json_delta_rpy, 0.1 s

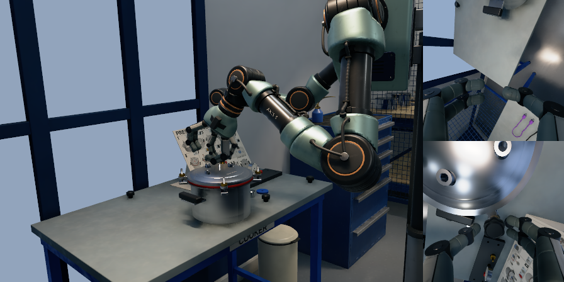R 618 -194 192, 0 0 -100, 100 10 0, 41, tips 0 -30 146, 12 29 146, -12 29 147. L 438 282 319, 58 0 -81, -81 0 -58, 25, tips 0 22 130, 12 -20 131, -12 -20 130. Base. Camera -56 1112 556, 47 -86 -20, -88 -48 -4

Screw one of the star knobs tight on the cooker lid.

{"right": {"rotation": {"roll": 0.0, "pitch": 0.0, "yaw": 12.2}}}
